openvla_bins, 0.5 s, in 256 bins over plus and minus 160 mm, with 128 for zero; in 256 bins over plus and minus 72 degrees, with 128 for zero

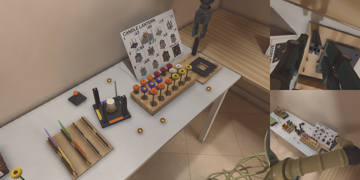R 393 -345 1300, 1 69 73, 71 51 -49, 36. Base. Camera 878, 0 -69 -73

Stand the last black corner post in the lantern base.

128 148 148 128 128 128 83 128 128 128
